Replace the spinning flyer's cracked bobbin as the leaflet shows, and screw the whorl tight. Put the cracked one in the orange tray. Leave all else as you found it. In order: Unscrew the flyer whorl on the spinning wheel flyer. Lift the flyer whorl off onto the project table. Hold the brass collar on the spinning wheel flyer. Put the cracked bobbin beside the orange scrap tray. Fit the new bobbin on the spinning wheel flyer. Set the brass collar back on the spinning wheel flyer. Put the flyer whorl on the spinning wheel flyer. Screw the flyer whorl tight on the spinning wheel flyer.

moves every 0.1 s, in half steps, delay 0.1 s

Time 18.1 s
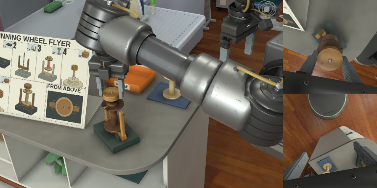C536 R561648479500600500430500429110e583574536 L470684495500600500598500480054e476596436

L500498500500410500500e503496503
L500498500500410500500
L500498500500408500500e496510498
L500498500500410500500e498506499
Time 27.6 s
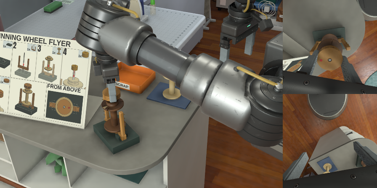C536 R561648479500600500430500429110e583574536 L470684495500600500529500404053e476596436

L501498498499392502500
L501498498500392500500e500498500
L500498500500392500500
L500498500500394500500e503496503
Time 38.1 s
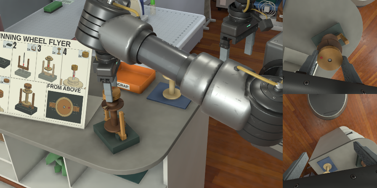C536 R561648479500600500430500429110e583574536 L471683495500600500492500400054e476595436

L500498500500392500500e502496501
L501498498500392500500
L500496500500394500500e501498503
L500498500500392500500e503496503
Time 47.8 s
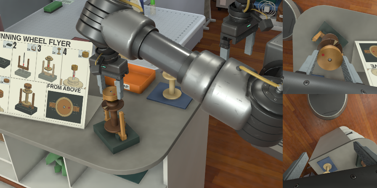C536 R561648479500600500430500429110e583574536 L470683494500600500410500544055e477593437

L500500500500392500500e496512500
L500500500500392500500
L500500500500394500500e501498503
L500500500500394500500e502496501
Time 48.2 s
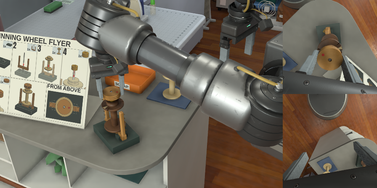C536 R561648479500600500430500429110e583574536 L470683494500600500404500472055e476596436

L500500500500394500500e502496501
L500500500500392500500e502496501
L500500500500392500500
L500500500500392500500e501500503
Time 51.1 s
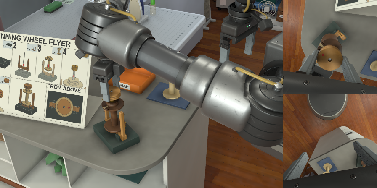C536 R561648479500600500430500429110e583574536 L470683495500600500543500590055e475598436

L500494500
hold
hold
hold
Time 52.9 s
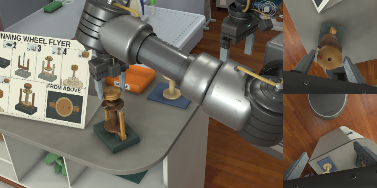C536 R561648479500600500430500429110e583574536 L470683495501600500589500545068e477595436

L500500500500614500500
L500500500500614500500
L500500500502616501500
L501500498500616500500e501496498
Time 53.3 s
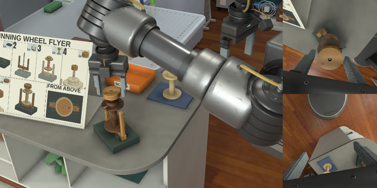C536 R561648479500600500430500429110e583574536 L471683495500600500591500459068e479589437

L501500498500614500500
L500500500500612500500e500502500
L500500500500614500500e500500500
L500500500500614500500
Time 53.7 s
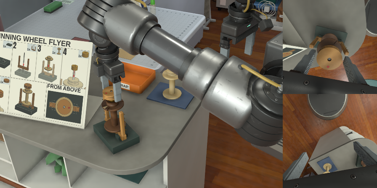C536 R561648479500600500430500429110e583574536 L471683495500600500544500410068e479589437

L500498500500614500500e500500500
L500498500500616500500
L500502500500616500500e497504497
L500500500500614500500e496506498
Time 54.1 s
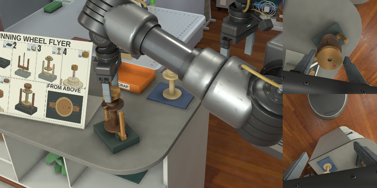C536 R561648479500600500430500429110e583574536 L471683495500600500468500405068e479589438

L500502500500612500500
L500500500500614500500e500500500
L500500500500614500500e498504499
L500500500500614500500
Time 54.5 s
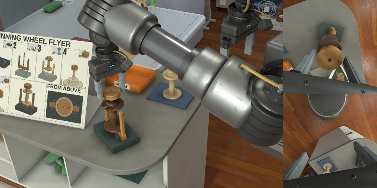C536 R561648479500600500430500429110e583574536 L470683494500600500410500457068e479589438

L500500500500614500500e500498500
L500500500500616500500
L500500500500614500500e498502499
L500498500500614500500e497504497
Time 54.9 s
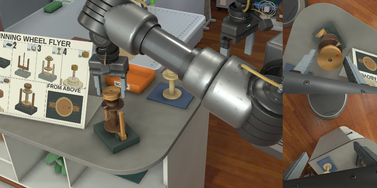C536 R561648479500600500430500429110e583574536 L470683495500600500406500534068e479589438

L503500499500614500500
L500500500500612500500
L500500500500602500500
L502500501498586499500
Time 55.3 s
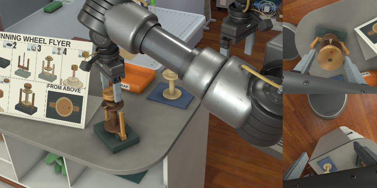C536 R561648479500600500430500429110e583574536 L470683495499600500457499590068e480588437

L500500500500562500500
L500500500500540500500
L500500500500522500500
hold
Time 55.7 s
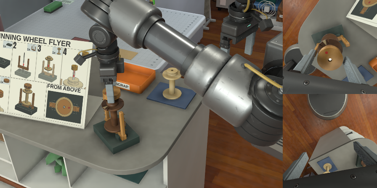C536 R561648479500600500430500429110e583574536 L470683495500600500503500600068e481585438

L500500500
hold
hold
L500500500500498500460
L500500500500500500460
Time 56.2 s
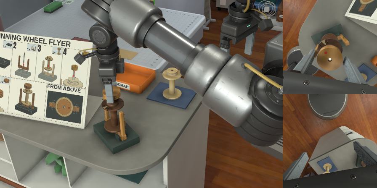C536 R561648479500600500430500429110e583574536 L470683495500600500506500600068e482585439

L500498500500500500460
L500498500500500500460
L500498500500500500490
L500498500500500500490
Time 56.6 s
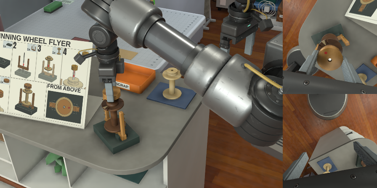C536 R561648479500600500430500429110e583574536 L470683495500600500506500600054e482585439

L501498498500500500490
hold
hold
L500498500
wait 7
L500496500500488500500
L500496500500474500500
L500498500500454500500
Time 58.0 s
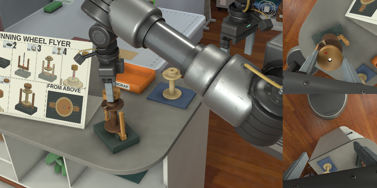C536 R561648479500600500430500429110e583574536 L470683495500600500504500600054e482585439

L500498500500436500500
L501498498500416500500
L501498498500402500500
L501498498500394500500
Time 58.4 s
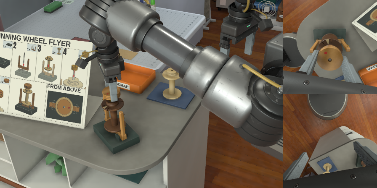C536 R561648479500600500430500429110e583574536 L470683495500600500463500593054e480588438

L502498501500392500500
L500496500500394500500
L500496500500394500500
L500496500500394500500
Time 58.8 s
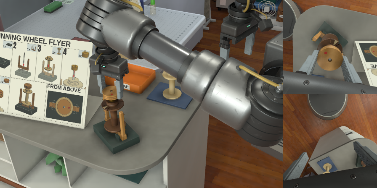C536 R561648479500600500430500429110e583574536 L470683495500600500407500536054e477594436

L501498498499394502500e496510498
L501498498500392500500e498502499
L500500500500392500500e502496501
L502500501500392500500
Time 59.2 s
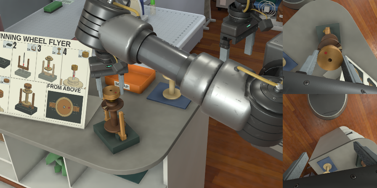C536 R561648479500600500430500429110e583574536 L470683494500600500404500472054e476595436

L500500500500394500500e501500503
L501500498500392500500
L500498500500392500500e502494501
L501500498500392500500e502494501
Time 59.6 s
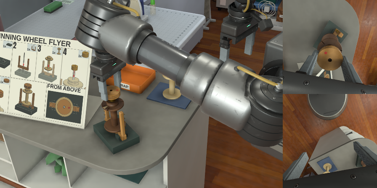C536 R561648479500600500430500429110e583574536 L470683495500600500448500415054e476595436

L500498500500392500500
L503498499500394500500e500500500
L500498500500392500500e502496501
L500500500500392500500e503496503
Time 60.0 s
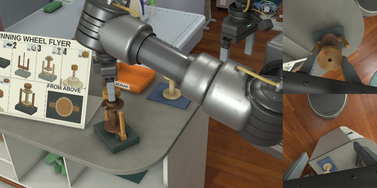C536 R561648479500600500430500429110e583574536 L471683495500600500519500402054e476595436

L500500500500394500500e500500500
L501498498500392500500e500498500
L501498498500392500500
L500498500500392500500e502498501
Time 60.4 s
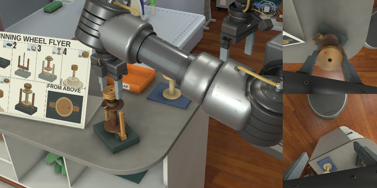C536 R561648479500600500430500429110e583574536 L471683495500600500580500440054e476595436

L500500500501394498500
L502498501500394500500e504492502
L500500500500392500500
L502498501500392500500e503494503
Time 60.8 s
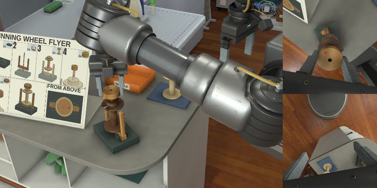C536 R561648479500600500430500429110e583574536 L470683495500600500599500510054e476595436

L500500500501394498500
L500498500500406500500
L501500498500422500500
L500498500500442500500e498506499
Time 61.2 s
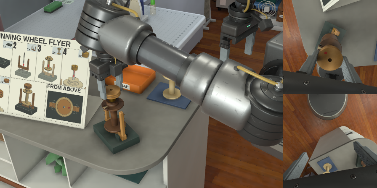C536 R561648479500600500430500429110e583574536 L470682495500600500568500573054e476596436

L500500500500460500500
L500500500500480500500
hold
L500498500
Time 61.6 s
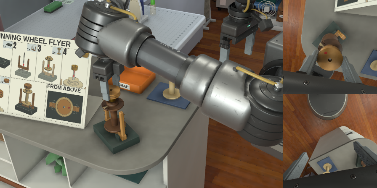C536 R561648479500600500430500429110e583574536 L470682495500600500543500590054e475597436

hold
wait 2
L500496500
L500494500
L500490500
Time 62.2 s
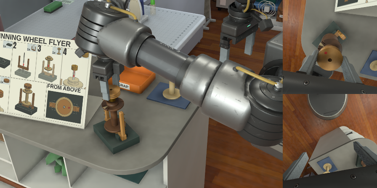C536 R561648479500600500430500429110e583574536 L470682495500600500543500590054e475597436

L500488500
L501486498e504482500
L501486498e505478498
L500486500e506480501
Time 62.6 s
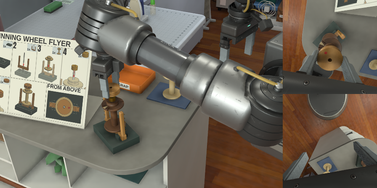C536 R561648479500600500430500429110e583574536 L470679495500600500543500590054e476594436

L500486500e504486500
L500488500e503490499
L500492500
L500496500
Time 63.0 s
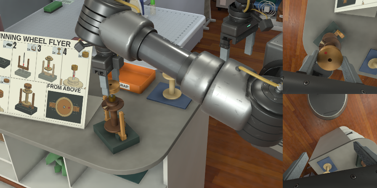C536 R561648479500600500430500429110e583574536 L470677495500600500543500590054e477592436

hold
hold
L509500504500502500500
L520500509500506500500
L535500515500510500500
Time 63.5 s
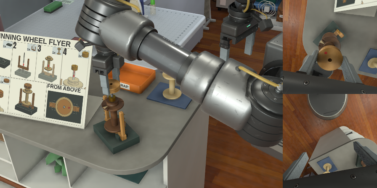C536 R561648479500600500430500429110e583574536 L471677495500600500544500590054e477592436

L548502521500516500500
L563504525500520500500
L572504529500524500500
L576504531500526500500
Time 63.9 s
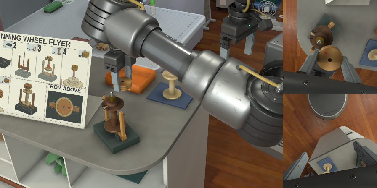C536 R561648479500600500430500429110e583574536 L481678500500600500554500584054e480592440

L574508530500524500500e532496536
L567524527501522498500
L556540522501518498500
L543560517500516500500
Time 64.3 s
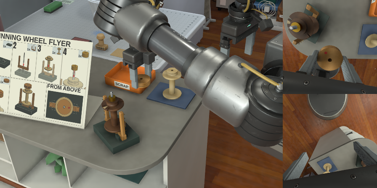C536 R561648479500600500430500429110e583574536 L497682506500600500568500573054e486594448

L533570514500514500500
L527576512500512500500
L522576510502508501500
L514578504e510550517
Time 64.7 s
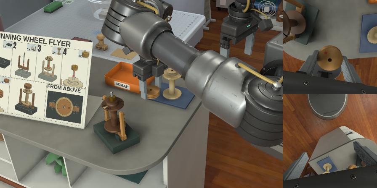C536 R561648479500600500430500429110e583574536 L502695508500600500573500568054e489601452

L505580502e506548511
L500580500e505558509
L500580500e502572505
L498570499500500500500e503568503
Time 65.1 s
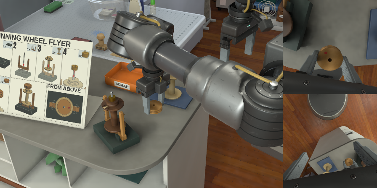C536 R561648479500600500430500429110e583574536 L503711509500600500574500567054e490612455

L499564497e507554505
L500544500
L502530501
L503520499
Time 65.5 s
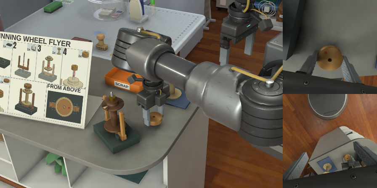C536 R561648479500600500430500429110e583574536 L503722509500600500574500567054e492623456

L500514500
L500508500
L500504500
L502502501
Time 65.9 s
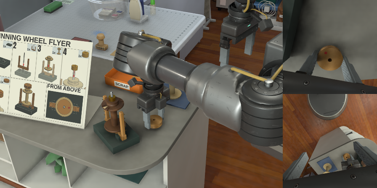C536 R561648479500600500430500429110e583574536 L503725509500600500574500567054e492625456

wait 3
L500500500
L500502500
L501504498
L501504498
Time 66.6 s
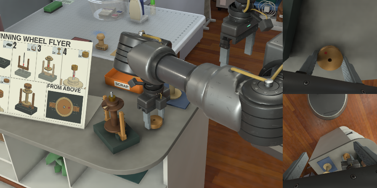C536 R561648479500600500430500429110e583574536 L503726509500600500574500567054e492626456

hold
hold
hold
L500500500500500500518
hold
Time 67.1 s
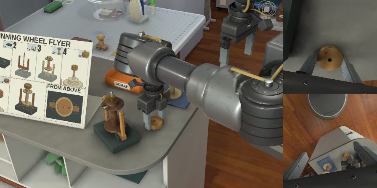C536 R561648479500600500430500429110e583574536 L503726508500600500574500567054e492626456

hold
hold
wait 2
L500490500
L500480500
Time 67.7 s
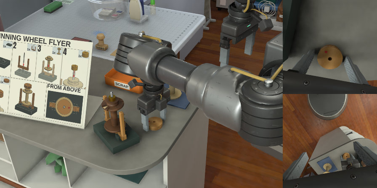C536 R561648479500600500430500429110e583574536 L503726509500600500574500567072e492626456

L500464500
L501452498
L500436500
L500426500e489444495
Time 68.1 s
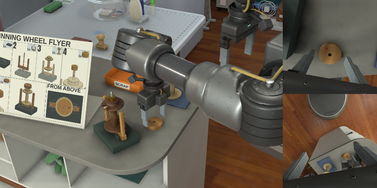C536 R561648479500600500430500429110e583574536 L503718509500600500574500567072e490620455

L500420500e490438493
L500418500
L500418500
L496418498
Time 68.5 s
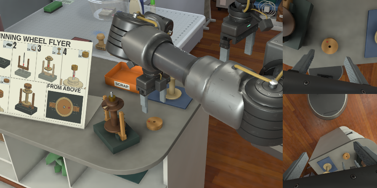C536 R561648479500600500430500429110e583574536 L503703509500600500574500567072e489608454

L489422495500506500500
L480424491500512500500
L473428488500518500500e494442480
L465432485498522499500e494442478
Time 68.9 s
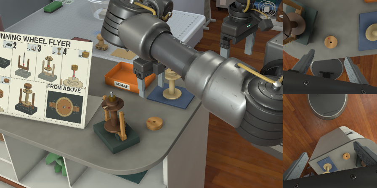C536 R561648479500600500430500429110e583574536 L501687508500600501578500563072e487598450

L459440484498526499500e496438474
L453450482500526500500e493444471
L443470475500528500500e486462468
L434486471500530500500e479480467
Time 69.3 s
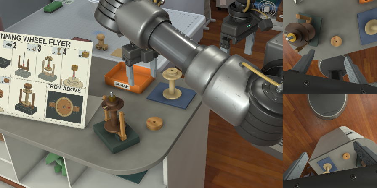C536 R561648479500600500430500429110e583574536 L492676504500600500587500549072e485587444

L428496471500532500500
L426500470500530500500
L434500471500526500500
L445500476500522500500
